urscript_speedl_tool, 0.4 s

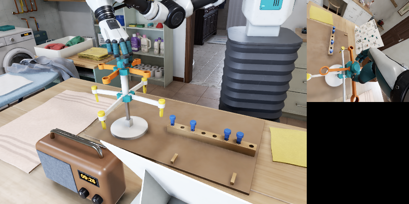R -116 257 752, 0 100 0, 53 0 -85, 49, tips 15 15 124, 24 79 126, 6 79 125, -10 40 66, -21 39 59. Base. Camera 553, -2 49 87, 100 4 0

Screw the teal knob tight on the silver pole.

speedl(in_tool([0.001, -0.001, 0.000, 0.00, 0.00, 0.00]), a=5)
rq_move(143)
set_thumb([0.000, 0.012, 0.000])
set_index([0.000, -0.012, 0.000])
set_middle([0.000, -0.013, 0.003])
set_ring([0.000, 0.000, 0.000])
set_little([0.000, 0.000, 0.000])
set_base([0.000, 0.000, 0.000])
